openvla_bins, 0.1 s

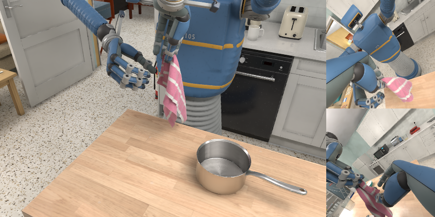R -59 -136 1030, 86 49 -15, -42 51 -75, 30, tips 26 47 198, 37 103 200, 7 103 200, -22 104 193. L 23 -186 943, -21 78 59, -19 56 -81, 0, tips 26 -63 198, 36 -84 201, 7 -80 199, -22 -80 193. Camera 737, 1 -82 -57

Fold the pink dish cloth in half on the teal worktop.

133 130 127 128 128 128 49 128 128 128 128 128 128 128 128 128 128 128 128 128 128 128 128 128 128 0 128 128 128 128 128 128 128 128 128 128 128 128
